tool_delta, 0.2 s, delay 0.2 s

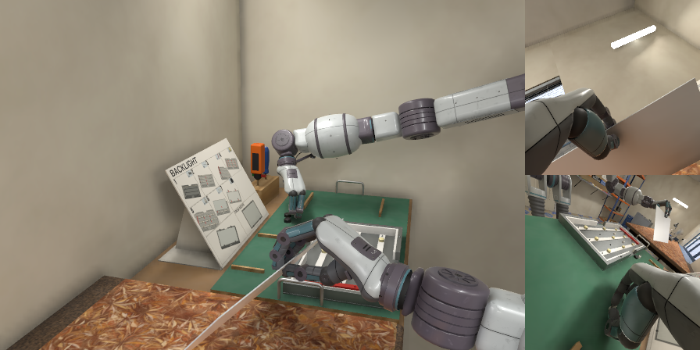R 106 582 1503, 0 100 0, 8 0 -100, 0, tips 24 42 133, 27 71 135, 9 54 92. L 38 348 697, -73 50 47, 42 87 -27, 0, tips 22 -46 152, 30 -62 153, 5 -63 152. Base. Camera 599, 0 28 96, 100 1 0

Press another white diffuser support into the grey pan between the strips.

R500500493500500500501t500503499i500498499m500499493 L500499500500500500500t503475490i499521489m501509495 B500500500
